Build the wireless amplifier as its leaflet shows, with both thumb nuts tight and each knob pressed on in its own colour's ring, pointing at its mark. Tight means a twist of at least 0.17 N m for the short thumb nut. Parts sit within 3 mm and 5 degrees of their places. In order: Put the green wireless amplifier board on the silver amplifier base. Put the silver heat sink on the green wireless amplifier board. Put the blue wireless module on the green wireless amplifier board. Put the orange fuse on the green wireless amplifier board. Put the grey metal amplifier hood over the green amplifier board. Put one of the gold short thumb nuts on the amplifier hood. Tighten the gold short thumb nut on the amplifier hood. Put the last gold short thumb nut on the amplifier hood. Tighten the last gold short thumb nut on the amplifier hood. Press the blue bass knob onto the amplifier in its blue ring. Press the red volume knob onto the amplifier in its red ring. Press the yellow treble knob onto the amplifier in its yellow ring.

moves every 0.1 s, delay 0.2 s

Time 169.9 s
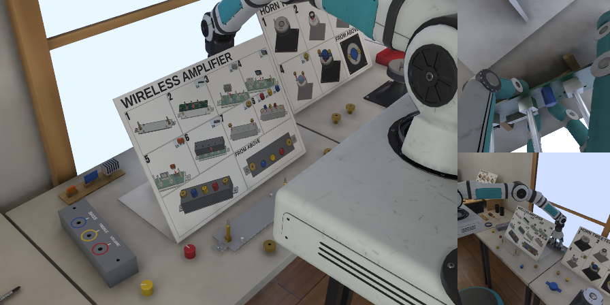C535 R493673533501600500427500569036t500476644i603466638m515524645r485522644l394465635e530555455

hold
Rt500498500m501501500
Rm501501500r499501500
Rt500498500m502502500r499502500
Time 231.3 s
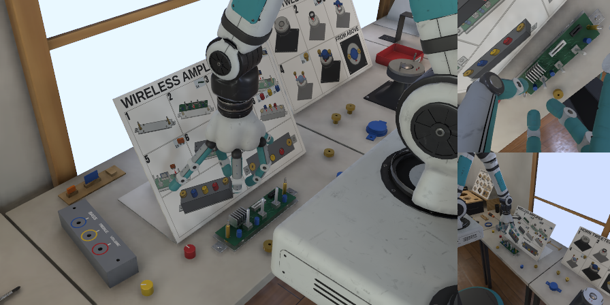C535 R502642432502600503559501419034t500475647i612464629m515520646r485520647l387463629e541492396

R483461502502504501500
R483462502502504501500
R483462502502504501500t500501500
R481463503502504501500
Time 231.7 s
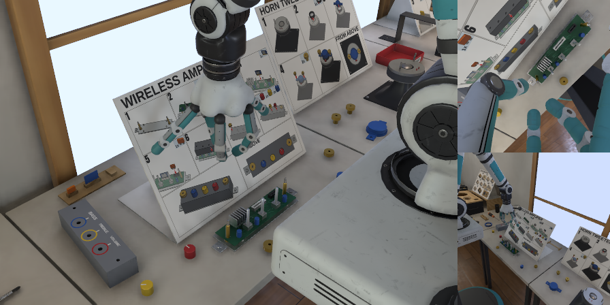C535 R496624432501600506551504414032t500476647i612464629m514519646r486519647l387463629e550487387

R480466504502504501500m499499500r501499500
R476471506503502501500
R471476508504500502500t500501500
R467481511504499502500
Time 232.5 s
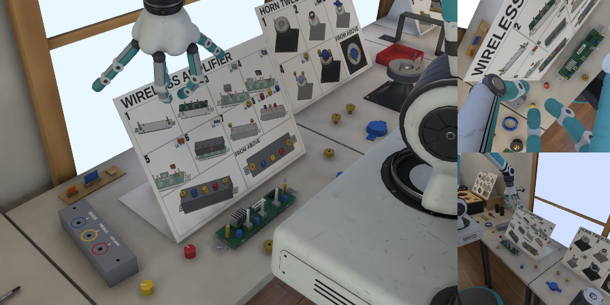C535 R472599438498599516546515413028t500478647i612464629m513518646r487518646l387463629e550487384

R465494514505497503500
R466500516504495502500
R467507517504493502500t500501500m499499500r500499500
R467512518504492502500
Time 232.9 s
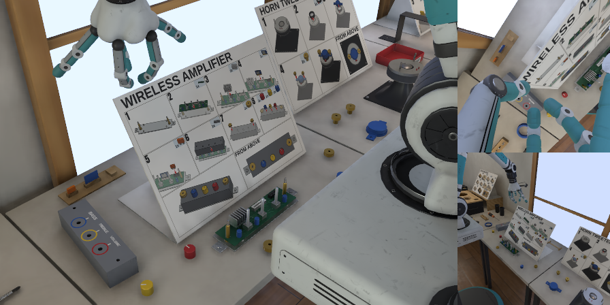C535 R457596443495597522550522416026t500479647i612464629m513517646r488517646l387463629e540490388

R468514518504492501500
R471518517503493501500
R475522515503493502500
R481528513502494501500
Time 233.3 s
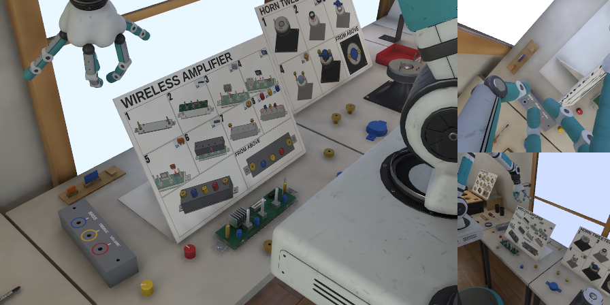C535 R439601452490596527559527424025t500480647i612464629m512516646r488516646l387463629e528496394

R487533510501495500500
R490537509501495500500
R492538508501496500500
R493539507501496499500
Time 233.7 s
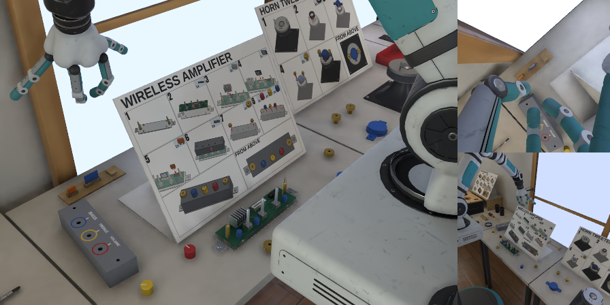C535 R430614458488595528565529430024t500480647i612464629m512516646r488516646l387463629e517505400

R494539507501497499500
R496540506501498500500
R496540505
R498540504500500501500
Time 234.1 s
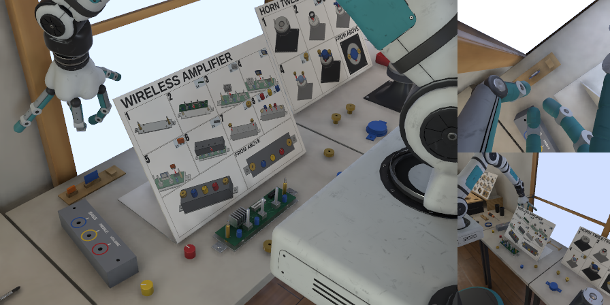C535 R426631461488595529570528434024t500480647i612464629m512516646r488516646l387463629e508514405

R499540503
R499536503
R498530502
R499522502
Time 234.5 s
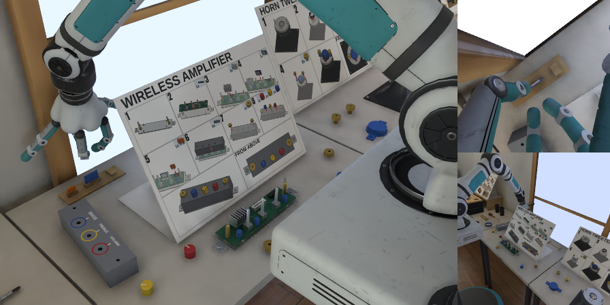C535 R424650463488595529570529435024t500480647i612464629m512516646r488516646l387463629e501525409

R500515501
R501507501
hold
hold
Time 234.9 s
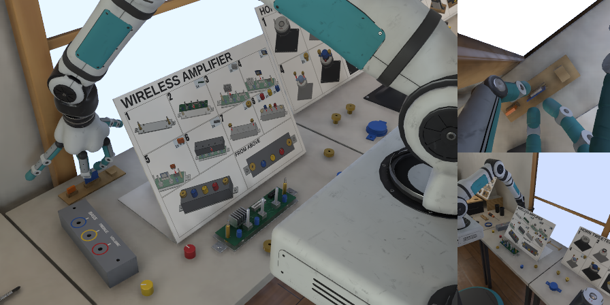C535 R423661464488595529570529435024t500480647i612464629m512516646r488516646l387463629e498533411

R502503500
R502506500
R502508500
R502509499t500502500m500499500r501499500
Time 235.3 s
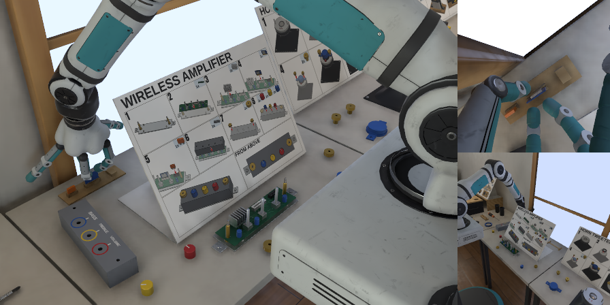C535 R423662464487595529570529435024t500480647i612464629m512516646r488516646l387463629e497533411

R502509499t500502499
R501508500t500505498i496501504m498497499r503497499l503501502
R501505500t500503500i501500500m499498500r502498500l500501500
R502503500t500501500m499500500r500499500l499500499
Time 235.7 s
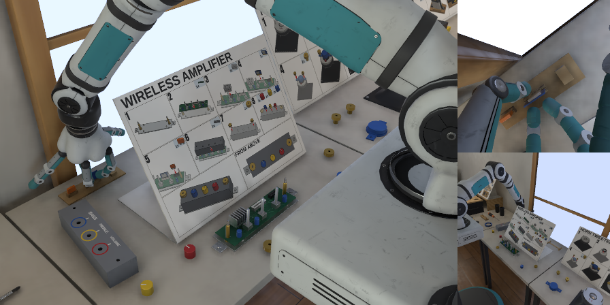C535 R423667464487595529570529435023t500481647i612464629m512516646r488516647l387463629e496536412

Rt500503499i499500500m498498499r502497499l501500501
Rt500500501i501499499m499499500r501499500l499499499
Rt500502499i501499499r501499499l501500500
Rt500499501i503499497m501501501r500500501l499500499
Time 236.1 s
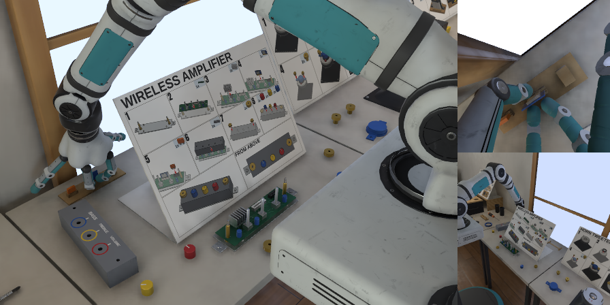C535 R423669464487595529570529435018t500484646i611464631m510514646r490514646l388464630e496537412

Rt500503501m499498501r502498501l499500499
Rt500503501m498497501r502497501
Rt500505500m497496500r503496500
Rt500506500m496495500r503495500
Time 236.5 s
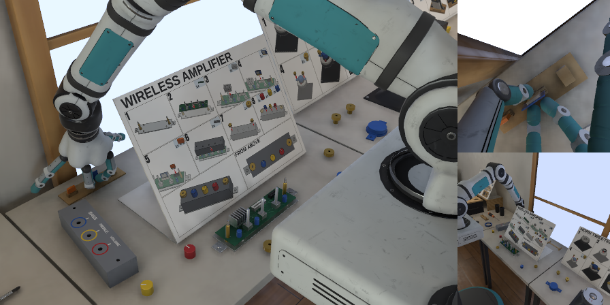C535 R423669464487595529570529435016t500485647i611464631m510514647r491513647l388464629e496537412

Rt500502500m496495500r501498500
R501499500t500500499i503499497m496495499r500499499
Rm495493501
Rt500506498m497496499r503495498
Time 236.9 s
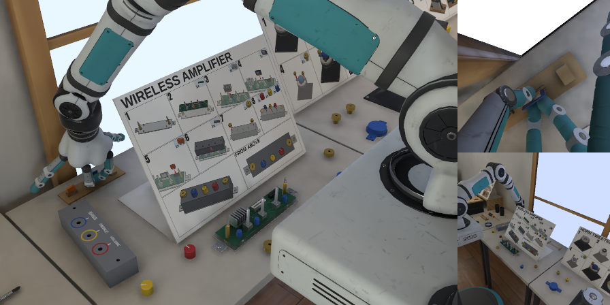C535 R423669464487595529570529435007t500489648i610464632m507509648r493510648l388464629e496537412

Rt500510496i500501500m496496495r506493496l504501504
Ri497501503m497496494l506502505
Rt500508496i495502504m496495494l506502505
Rt500506497i496501503l506502505
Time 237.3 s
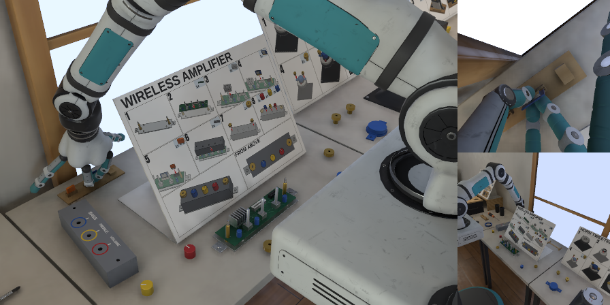C535 R423669464487595529570529435005t500489648i610464632m505506650r492509647l388464629e496537412

Ri496501503l506502505
Ri495502504m496495496l506502504
R501498500l506502504
R502497500i497501502l506502504
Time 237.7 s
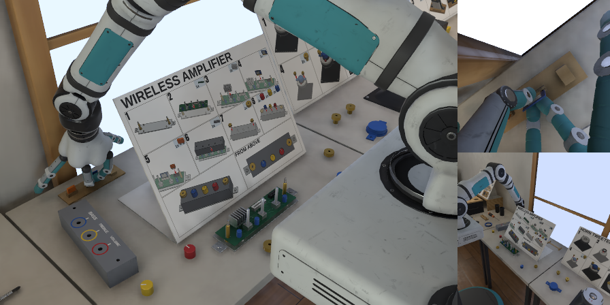C535 R423669464487595529570529435004t500491647i604466637m506508647r493508647l395466636e496537412

R502495500i500499500l506502504
R501494501
R501494501i499500500
R501494500i501500500
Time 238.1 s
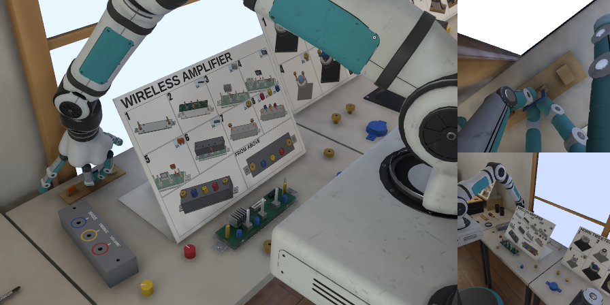C535 R423668464487595529570529435004t500491647i600468640m506508647r493508647l403468641e496537412

R501493500
R501492500i498501501
R502493500
R502494500
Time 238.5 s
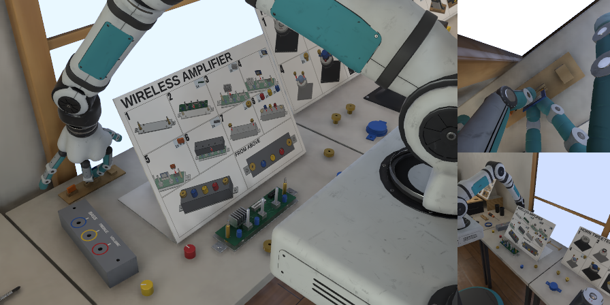C535 R423666464487595529570529435004t500491647i601467639m506508647r493508647l405469643e496535412

R501495500i496501502m495495496
hold
Ri496501502
hold
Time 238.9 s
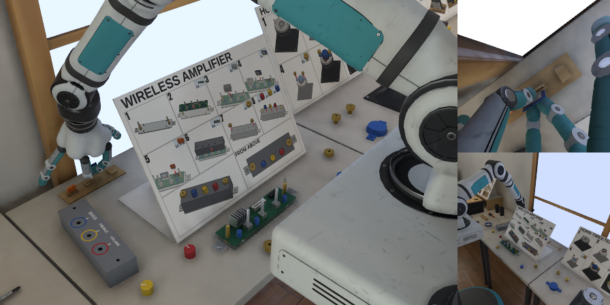C535 R423663464487595529570529435004t500491647i597468641m506508647r493508647l405469643e497534411

R502498500t500507497i499501500m495493496r506493496
R502492499t500512493m492490493r508490493
R503484498500501500500t500515491i499501501m491487491r510487490l501500500
R503474498500502501500i498501502m490487490l502501501
R504466498499503501500i497501502r510487490l503501501
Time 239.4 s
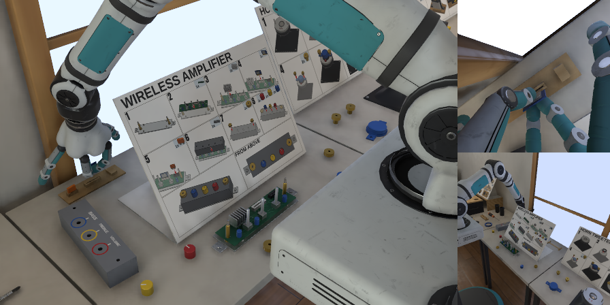C535 R423663464487595529570529435003t500491647i593470643m506508647r494508647l405469643e498533411

R506458497499503501500i497501502l503501502
R506453497500503501500l503501501
R506452495499504501500
R507452494498506501500
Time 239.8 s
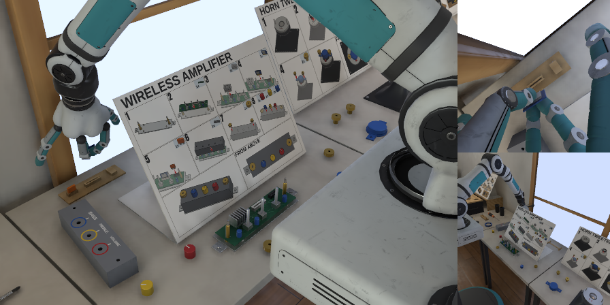C535 R425648463487595529567530432002t500492647i591471644m506507647r494507647l408470644e503523408

R509452493497510502500
R512453492496514503500
R513453492495516503500
R514455492495516503500
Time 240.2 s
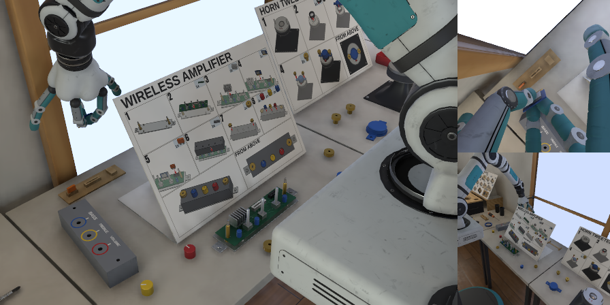C535 R427627460487595528559530425002t500492647i590471645m506507647r494507647l410471645e511511403

R515461492495516503500
R516468492495516503500
R518477493495517502500
R520485494495517501500
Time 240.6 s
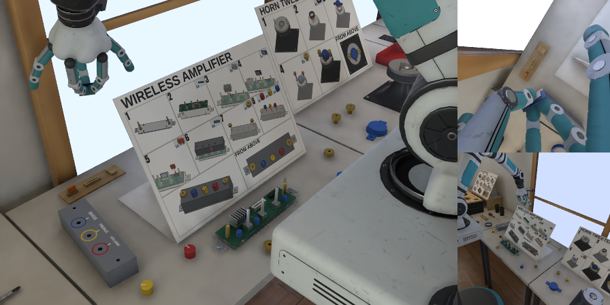C535 R432609457488596525540527413002t500492647i590471645m506507647r494507647l410471645e521502399

R521490493495517501500m489488490l501500501
R521490493495517501500
R522490493495517501500
R522490493495517501500
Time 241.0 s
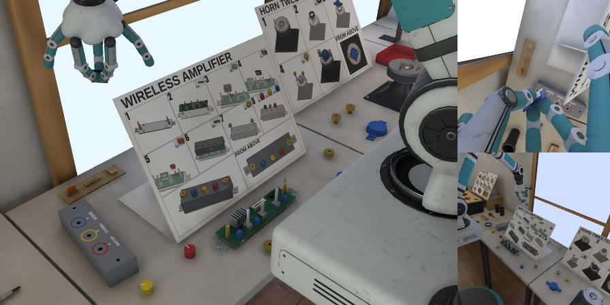C535 R441600453491598519512520403002t500492647i590471645m506507647r494507647l410471645e528497396

R522491492495517501500
R521492492495517501500
R522493493496517501500
R522496494496518501500
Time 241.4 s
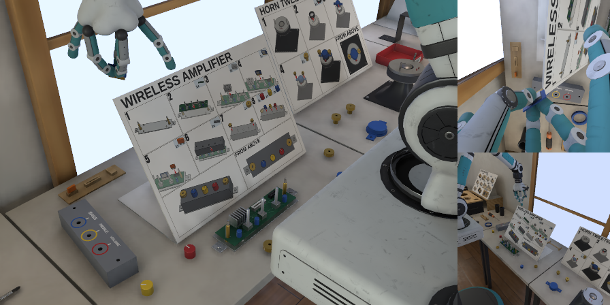C535 R451596449494599514485513402002t500492647i590471645m505507647r494507647l411471645e535493393

R523500496496518500500
R523503497497517500500
R523504497498517500500
R524505497498518500500
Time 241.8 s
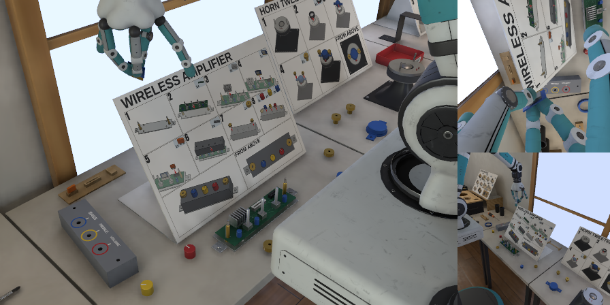C535 R460595447496599509459507409002t500492647i590471645m505507647r494507647l411471645e541490391

R524506497498518500500
R524506497498517499500
R524505497497517499500t500513492m488488490
R524505497497518500500
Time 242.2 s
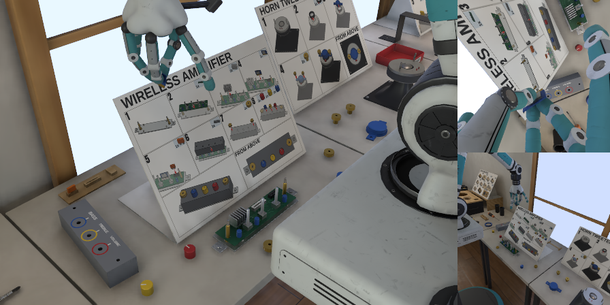C535 R470598445498600507436504424002t500492647i590471645m505507647r494507647l411471645e546489389

R524506497498518500500
R524506497498517500500
R524506497498517500500
R524507498498518500500
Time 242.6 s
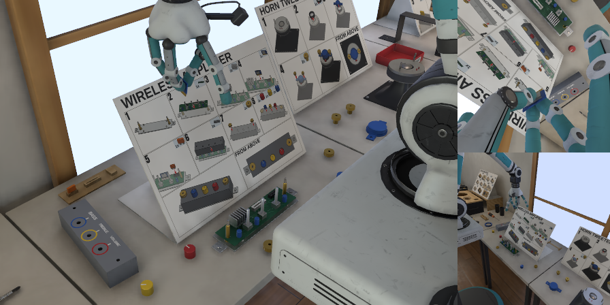C535 R480601444500600504417502444002t500492647i590471645m505507647r493507647l411471645e550487388

R523510498498518499500
R521514499498518499500
R519517500498517499500
R518520500499517499500
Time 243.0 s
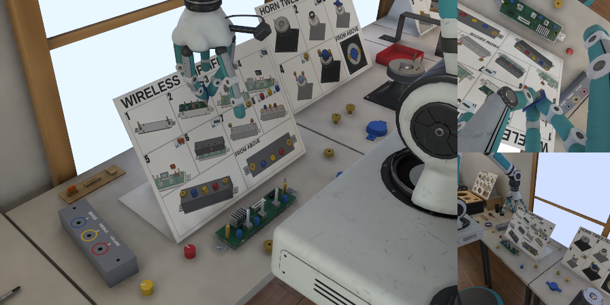C535 R489604443500600501406500465002t500492647i590471645m505507647r493507647l411471645e554486386

R518522500499518499500
R518523501499518499500
R518523502499517500500
R518523502499517500500
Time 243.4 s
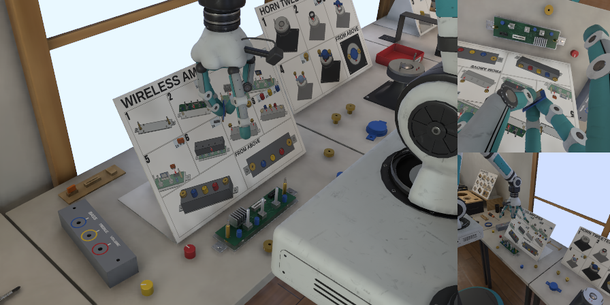C535 R498614443502600498400502496002t500492647i590471645m505507647r493507647l411471645e553487388

R518522501498518499500
R517522501499518499500
R517523501499518499500
R517524501499517499500
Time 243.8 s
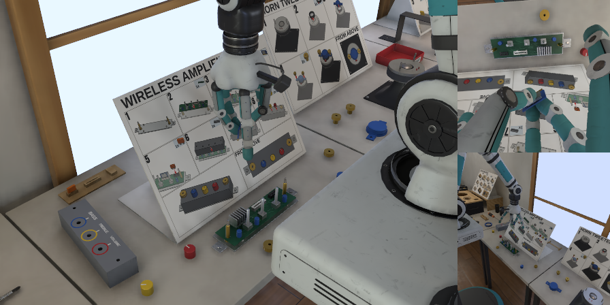C535 R505623443502600495402502519002t500492647i590471645m505507647r493507647l411471645e551488393

R515528501498517499500
R512533501498517499500
R509539502497518499500
R506542501497517499500
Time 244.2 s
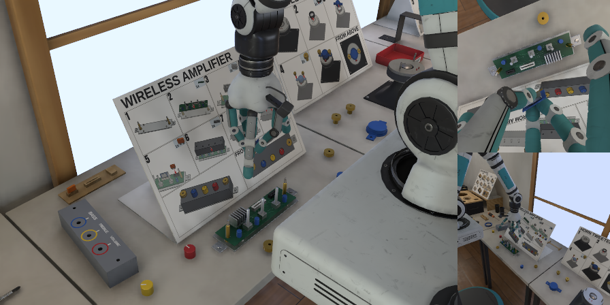C535 R512636444502600492413505548002t500492647i590471645m505507647r493507647l411471645e547491401

R504540501498511499500
R503535501500505500500t499512493m488488489r511488490
R502526500
R502517499500500500500
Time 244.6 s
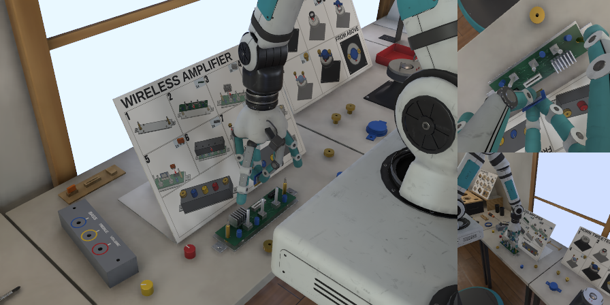C535 R515654444501599487426510567002t500492647i590471645m505507647r493507647l411471645e539500416

R501508500
R501502500
hold
hold
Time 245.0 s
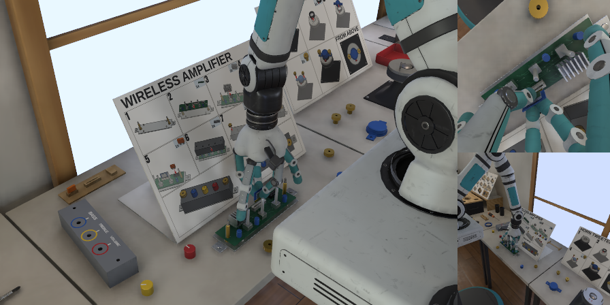C535 R515663444501599487427510568002t500491647i590471645m505507647r493507647l411471645e535506422

R500501500499498501500
R499502500499497502500
R500503500499498502500
R501504499
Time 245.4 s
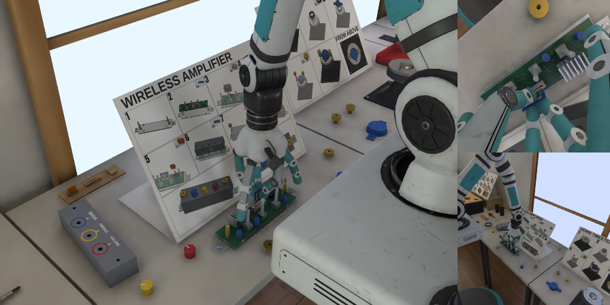C535 R515663444501599487427509568002t500491647i590471645m505507647r493507647l411471645e535506422

R501503499
R501502499
hold
Rt499512493m488487489r510489491
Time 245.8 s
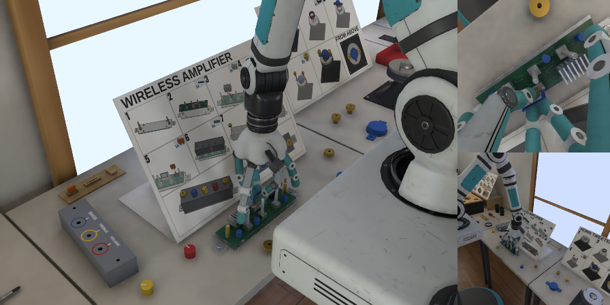C535 R515665444499599486425509565002t500491647i590471645m505507647r493507647l411471645e535507424

R501499500
hold
hold
R501499499502500501500
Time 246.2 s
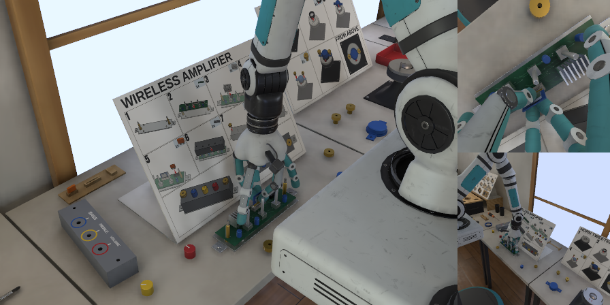C535 R515665444499599486425509565002t500491647i590471645m505507647r493507647l411471645e535507424

R502499499504500502500
R502500499503500502500
R501500500
R501500500
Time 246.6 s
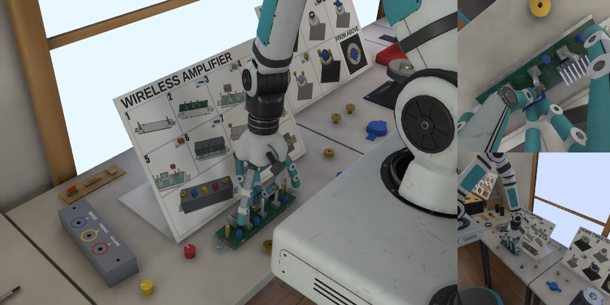C535 R515665444498599489425506566002t500491647i590471645m505507647r493507647l411471645e535507423

R501501500
hold
R501501500
R501502500
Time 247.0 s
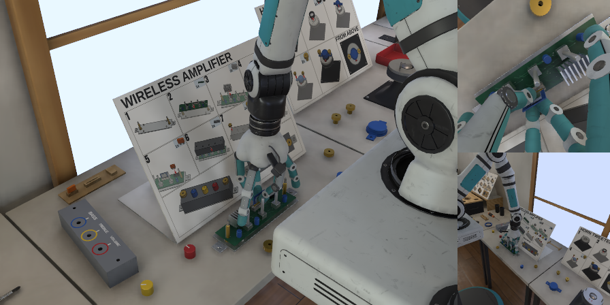C535 R515665444497599489425505566002t500491647i590471645m505507647r493507647l411471645e535507423

hold
R501502499
hold
hold
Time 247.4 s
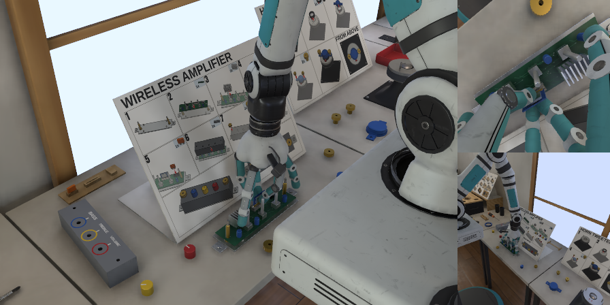C535 R515666444497599489425505566002t500491647i590471645m505507647r493507646l411471645e535507424

Rt499512493m489487489
Rt499512493
Rt499512493
Rt499515491i500500499m488485487r511487489l499500499
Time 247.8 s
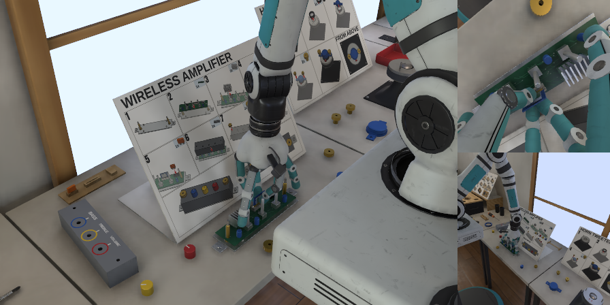C535 R515666444497599489425505566002t500491647i590471645m505507647r493507646l411471645e535507424

Rt499521485m484480481r515482484
R500502500t499522484r515481483
Rt499522485i499500500m484480481
R501502500t499522485
R501503500t499522485
Rt499522485l501500501
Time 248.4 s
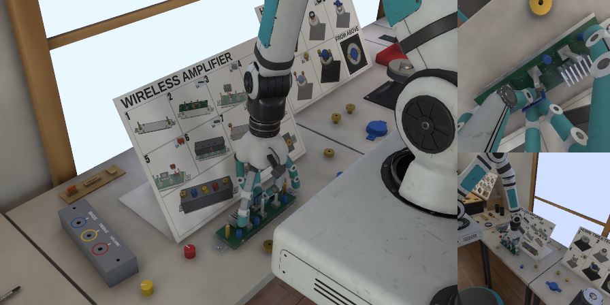C535 R515666444497599489425505566001t500492647i590471644m505506646r494506646l410471645e535507424

R501503500t499522485
R501504500t499522485
Rt499522485
R501504499t499522485
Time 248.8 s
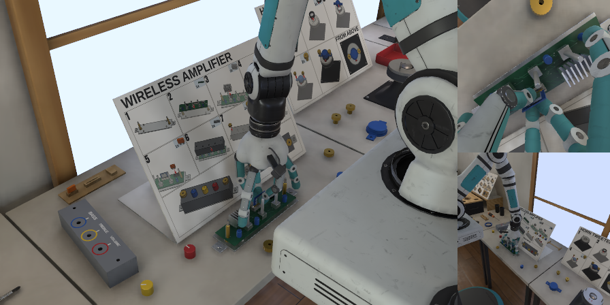C535 R515666444497599489425505566001t500492647i589471645m505506646r494506646l411471645e535508424

R501504499t499522485
R501504500t499522485r515481483
R501504500t499522485
Rt499522485
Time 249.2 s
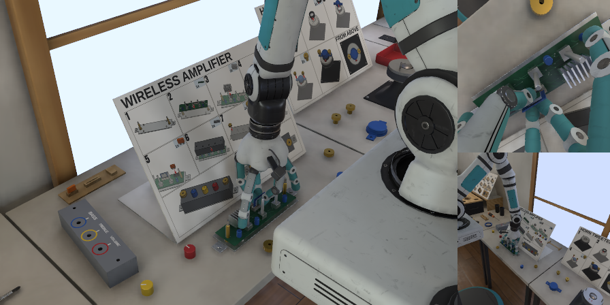C535 R515667444497599489425505566000t500491647i589471645m505506646r494506646l411471645e534508425

Rt499522485
Rt499522485
Rt499522485
Rt499522485
Rt499522485m485480481
R501505500t499522485
R501506500t499522485
Rt499522485m485480482
Rt500527480m486482484r515483484
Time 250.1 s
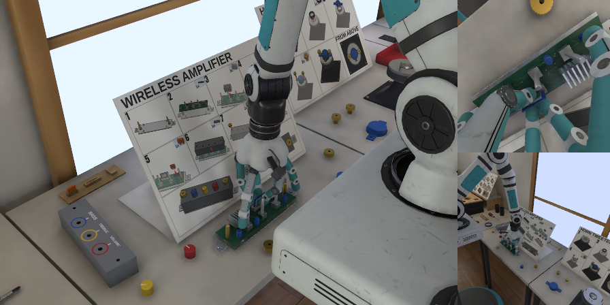C535 R515667444497599489425505566000t500491647i589471645m505506646r494506646l411471646e534508425

R500504499
R500502499
R501500500
R501499500
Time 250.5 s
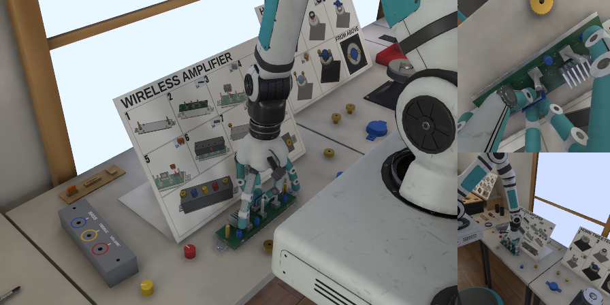C535 R515667444497599489425505566000t500491647i589471645m505506646r494506646l411471646e534508425

hold
hold
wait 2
R500500500
hold
